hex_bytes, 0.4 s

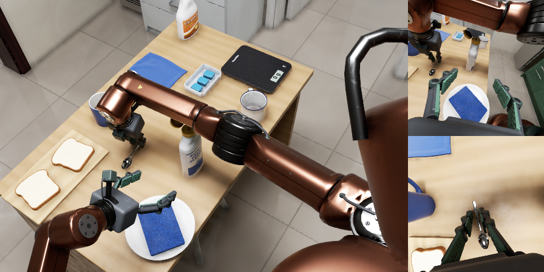R -262 1102 808, 4 96 26, 92 7 -38, 21. L -166 928 536, 45 57 68, 83 0 -55, 100. Camera 1135, -3 80 60, 100 4 0

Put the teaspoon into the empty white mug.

7EE7FF83E800800800D89800800800800800800471
